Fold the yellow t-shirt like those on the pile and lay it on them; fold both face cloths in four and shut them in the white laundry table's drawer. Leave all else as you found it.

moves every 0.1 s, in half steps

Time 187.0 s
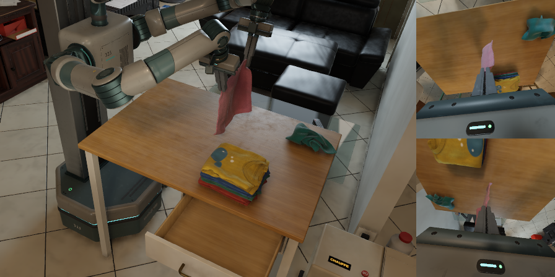C538 R522673543519591538411499545002e437644487 L547673591486595473589500455003e528638685

hold
hold
hold
hold
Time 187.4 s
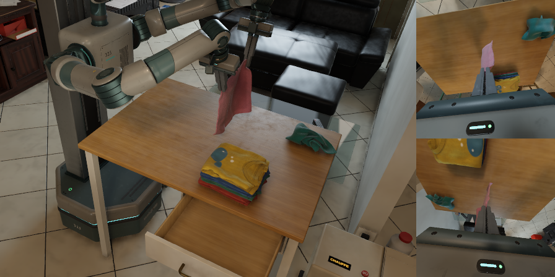C538 R522673543519591538411499545002e437644487 L547673591486595473589500455003e528638685

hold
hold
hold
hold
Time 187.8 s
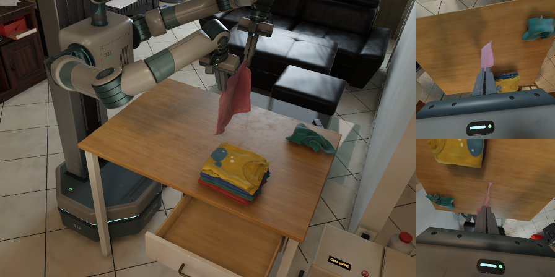C538 R522673543519591538411499545002e437644487 L547673591486595473589500455003e528638685

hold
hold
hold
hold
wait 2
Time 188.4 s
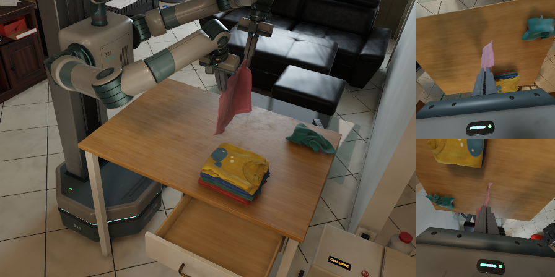C538 R522673543519591538411499545002e437644487 L547673591486595473589500455003e528638685

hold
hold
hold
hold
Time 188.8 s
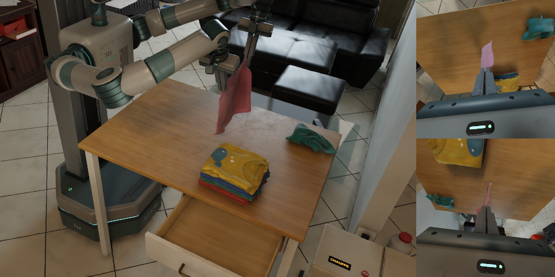C538 R522673543519591538411499545002e437644487 L547673591486595473589500455003e528638685

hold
R505506504 L505520504507500495500
R515512504499500498500 L517540507512500492500
R538512498497500492500 L541542503511500488500
R566506486494500487500 L570526493504500485500
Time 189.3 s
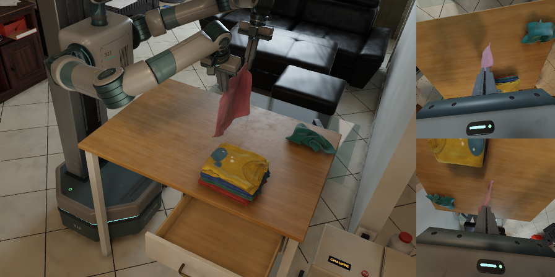C538 R525675544519591538411500545002e439644487 L550678592489597477589499455003e528639684

R609498461491500480500 L613508466496500481500
R634502441489500476500 L637506449490500478500e505508426
R586538460 L591536466491500480500
R508578494492500488500 L515576497
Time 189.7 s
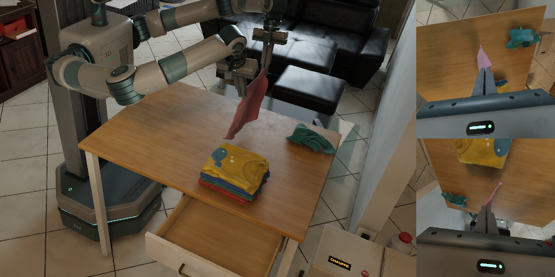C538 R542676537528590534411511545002e446646494 L568680586497597474589490455003e529640675

R425606532e441556429 L432600532
R374614558e419556415 L381606556
R352614568 L357604567
R344614576 L350602572
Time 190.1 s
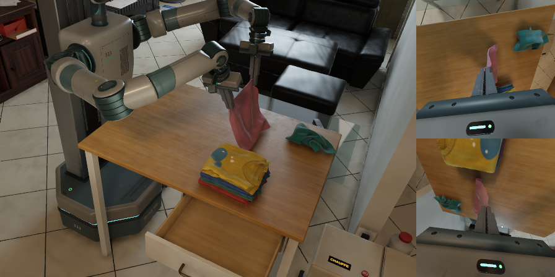C538 R528693543531590531412515545002e435653482 L555697592503596473588485456003e530647692

R345604578 L353592572
R350590575 L361578569e485532583
R357572567 L369564564e484524569
R366554563 L377550558e485518559
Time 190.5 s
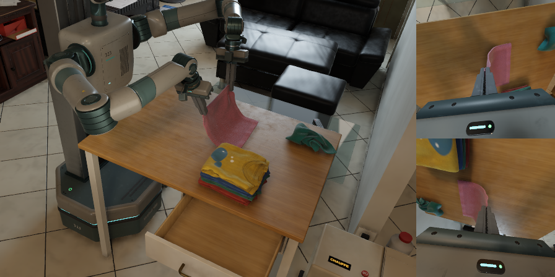C538 R505709555531590531412515545002e425660474 L533710603502596473588485456003e527653707

R378538560 L388540556e485514549
R394528554 L397530552
R409522548 L411524547
R427518538e492500496 L427518538
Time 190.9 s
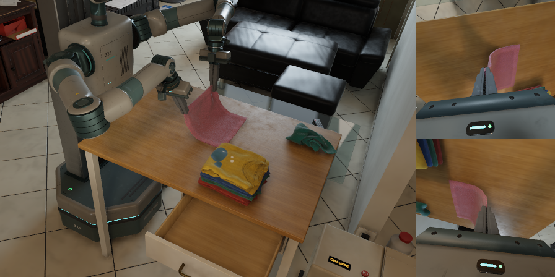C538 R488714564531590532412514545002e421661472 L516716612502596473589486456003e525654715

R444516529e496500498 L442514528
R460512520e498502497 L460510520
R475506513e499500498 L475506513
R485502506 L486504507
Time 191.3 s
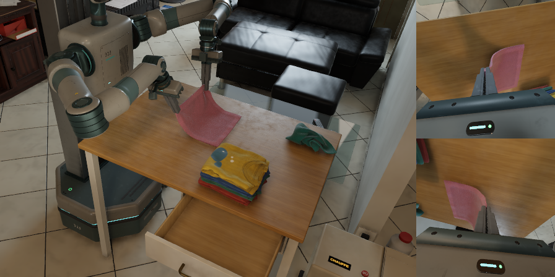C538 R480717568530590532412514545002e421661472 L509719616501596473589486456003e524655717

R492500503 L492500503
L496498501
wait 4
R500498500
hold
hold
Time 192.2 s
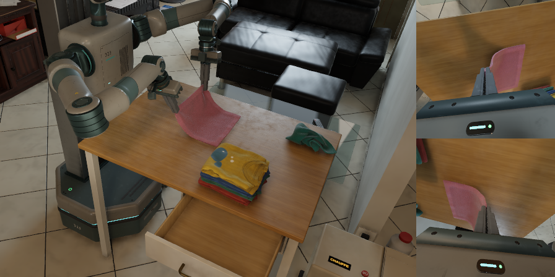C538 R480717568530590532411514544002e421660472 L508719616501596473589486456003e524655718

R498500501
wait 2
R500498500500500500500 L499498498
R502498496501500502500 L501498497501500502500
R507496493502500506500 L505500494503502505500
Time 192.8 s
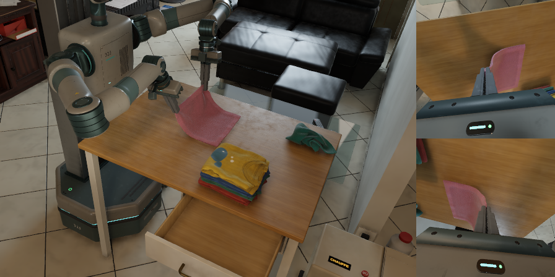C538 R480717568529590532411513545002e421661472 L508719616501596473589487456003e524655717

R512496489501500512500 L512500492506502508500
R518496487501500516500 L519500489509502513500
R525496487502502520500 L525498487510500515500
R531496486501502523500 L529500485513500518500
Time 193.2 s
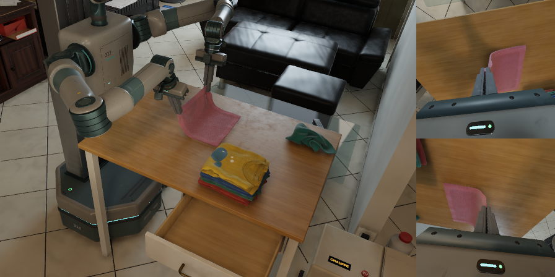C538 R483717566521592533411504545002e422661473 L512719614493597478589496455003e525656714

R535498483503502525500 L531502481513502518500
R538498481502500528500 L534502482514502520500
R540498480502502528500 L535500481513502523500e518504449
R540496480503500529500 L537498479513502523500e517500444
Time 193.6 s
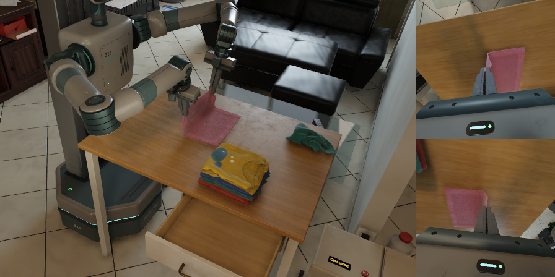C538 R490716563507594534412490546002e428661476 L517719611482597485588509454003e528656707

R541498479505502528500 L538498478513502523500
R543502478507500527500 L540502480514500524500
R546506475510500525500 L541506482514500524500
R551512475513500525500 L541510482514500524500
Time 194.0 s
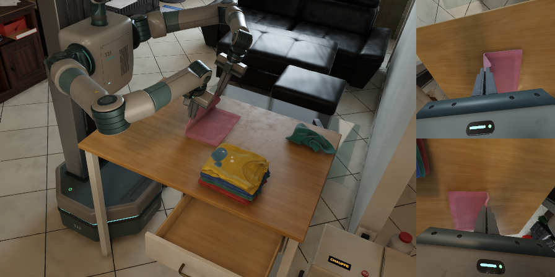C538 R497717559493592538414475545002e435663480 L524720608469595493586525455003e531657698

R552516476513500525500 L541514482513500525500
R549520476513500525500 L541516482513500525500
R549522476513500525500 L542518480513500525500
R548526474513502525500 L542520480513500525500
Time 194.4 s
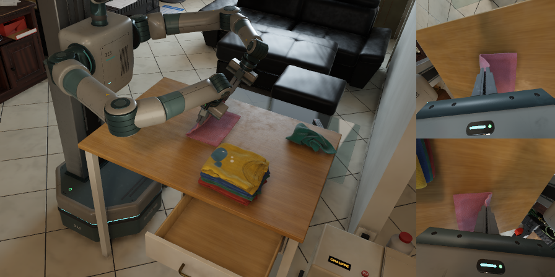C538 R506720555480587545419459542002e443668485 L531723605456590499581540457003e533661688

R548530474511502524500 L538524478514500524500
R545538474511500524500 L538532478513500523500
R542542476510500522500 L537536479513500523500
R538546478510500522500 L535540483512500521500
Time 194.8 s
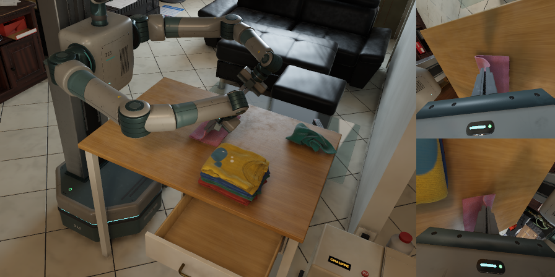C538 R513726551469580551426446539002e451674492 L538728601444583505575553460003e535667675

R536548482508500519500 L531540486511500519500
R533546487507500517500 L525540487509500516500
R526542492505500514500 L519534489506500513500
R518532495504500509500 L512526492505500511500
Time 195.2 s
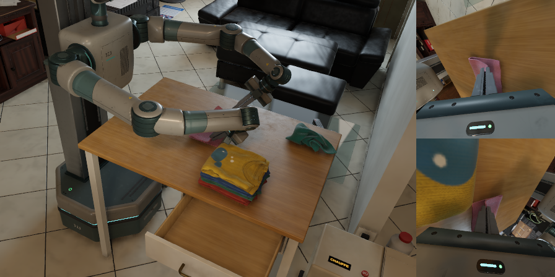C538 R519734549461575554431437537002e459680502 L542734599436577509569562463003e535673663

R511522495503500508500 L507518495
R505510497
L500502500
hold
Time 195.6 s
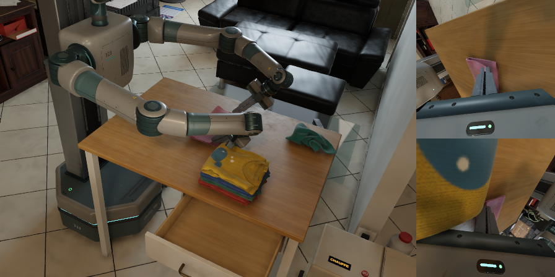C538 R520736548459573555433435536002e462682506 L543736598435575510568564464003e534676660

hold
L497498499501500502500
hold
hold
hold
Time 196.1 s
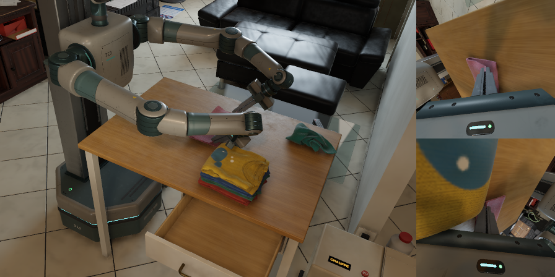C538 R520736548460573555433435536002e462682506 L543736598434575510568564464003e534676659

R497502499 L501500504
R499504498 L503502508
R499506498 L503504508
R499504498500500500515 L500504507500500500514
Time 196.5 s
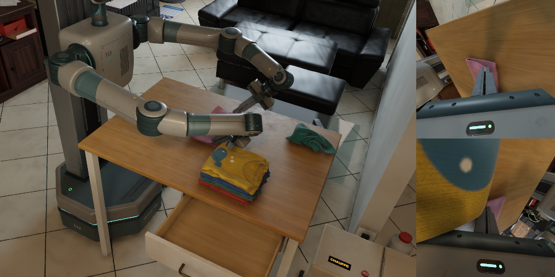C538 R520737548460573555433435536002e462683506 L544737599434575510568564464003e534676659

R497500499500500500507 L499502506500500500507
hold
L497498502
L496498501502500499497
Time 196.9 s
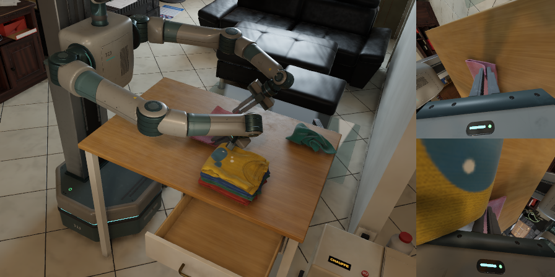C538 R520737548459573555433435536009e462683507 L544737600434575510568564464010e534676659

hold
L497498499500500500505
hold
hold
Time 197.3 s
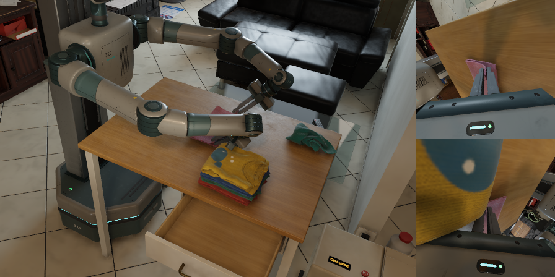C538 R520737548459573555433435536009e462683507 L544737600434575510568564464009e534676659

hold
R496498501500500500510 L498496501500500500509
R497496499
R497494499 L497494499
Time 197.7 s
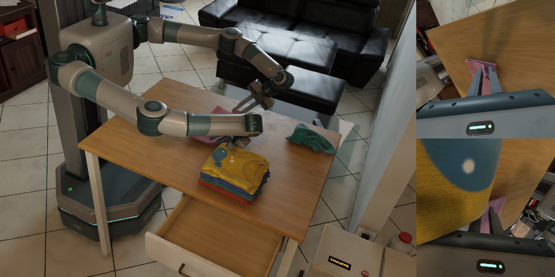C538 R520737548459573555433435536019e462683507 L544737600434575510567564464018e534676659

R502492499501500497500 L502492496501500497500
R505490497499500496500 L510490493498500494500
R510490493497500492500 L522488490496500491500
R515486490494500487500 L531484488494500487500
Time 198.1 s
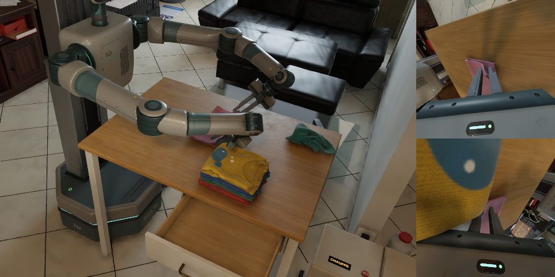C538 R521736547461574555432437536019e462682507 L546736599436576509569563464018e534675658

R512476489490500482500 L532474490491500484500
R508464490490500478500 L531464496490500478500
R506454491486500473500e471452462 L526456502486500473500e505452538
R503452493487498470500 L522454507484502470500
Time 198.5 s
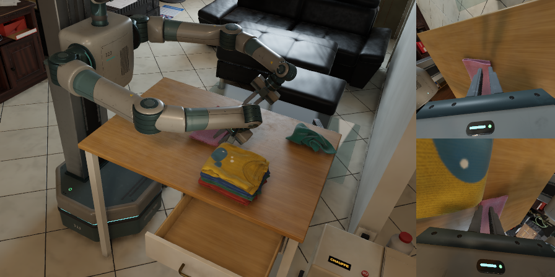C538 R523732545469580551425446540019e459677502 L551732598444583505575553461018e534670661

R501460494488490472500 L514462510479508473500
R497472495492480474500 L509474513477514477500
R493482497496470476500 L504484517472520480500
R490488500496464476504 L501488519470522482500
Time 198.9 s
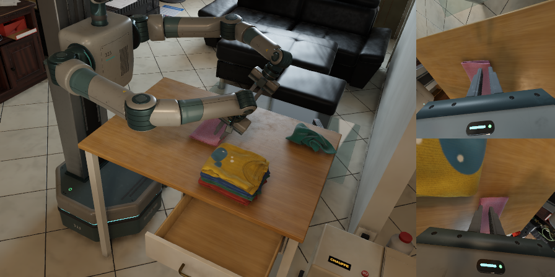C538 R524726545478587543415461535019e455671497 L553727599456590498578537451018e535665672

R488488501496462476500 L495490521470524482500
R487488502496462476500 L490490521470526482496
R484490501496462476500 L488490521470526482500
R482492503497462475500 L488490521470526482500
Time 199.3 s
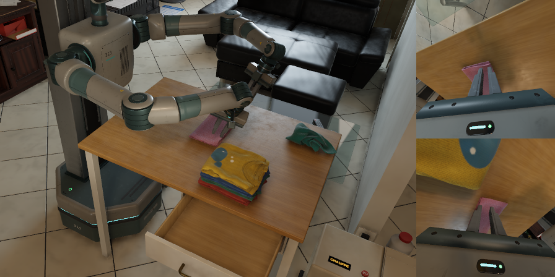C538 R522725545481591537405473517023e453669495 L553726603465593488573520435014e534664685

R480492506497460475500 L483492521470526482500
R480490506496460476504 L482494522470526482500
R480490506496460476500 L480496521470526482500
R480492506496462476500 L480496521469526483500
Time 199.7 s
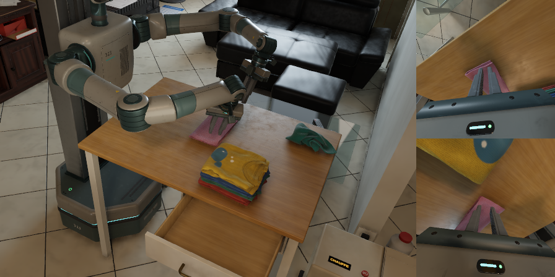C538 R519724546486594531401487496027e450668492 L550725606472593478564501423014e532666698

R480496506496462476500 L481494518469526483500
R482496505496462476500 L481494518470526484496
R483496507496462476500 L479496515471526483500
R483496507496462476505e481498484 L479498512471526483500e479518561
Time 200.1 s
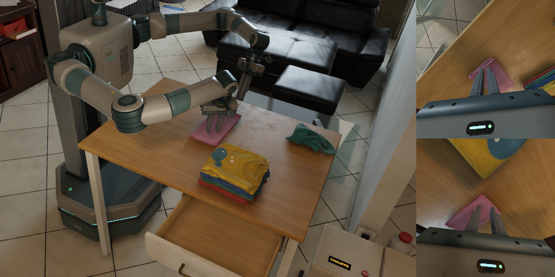C538 R517723547493596527403499476027e447668489 L547725609477591466552482417010e529670710

R483498507495460479500e488496489 L478498510473526482500
R483500507495458482500 L477500509476524483500
R484504509494458485500 L476502507479524483500
R484508509493458486509 L476504507479524483503
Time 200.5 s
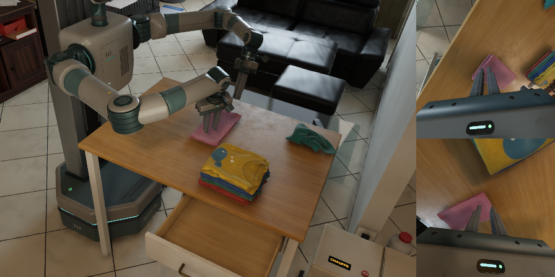C538 R514723548498597523411508454027e445667487 L544725611480588456538466414010e525673719

R487514509493458486500 L475508505480524482503
R485516510493458486500 L473512507481524484495
R487518509494458487500 L471514503481524484500
R487520509492460488500 L471516500481524484500
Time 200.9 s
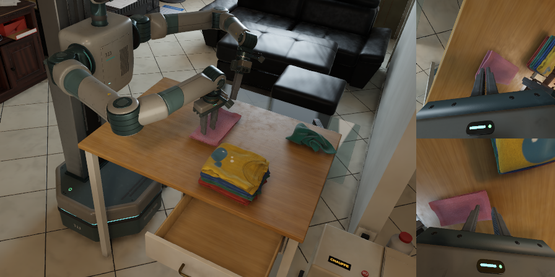C538 R512726550501598518425513435036e444668486 L540727612482585450522454414005e522676725

R488524508492462488500 L472516498483522485500
R490524507492464488500 L472516498485520486500
R490522507493468490500 L473516497486518487500
R490520507496470491500 L476514497488516489500
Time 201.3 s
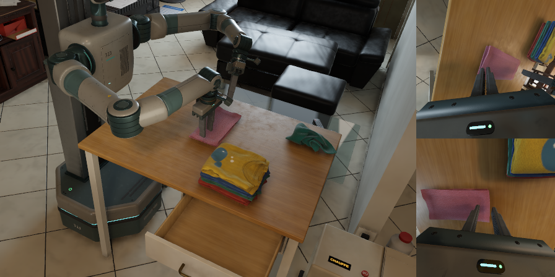C538 R511730551503599514441514421036e444670486 L536730611483581444508445417005e520679729

R492516506497476492500 L479512498489514491500
R492514506497480492504 L482508498490510492495
R493510505497486495500 L484506499493508493500
R494508502498490497500 L489504498
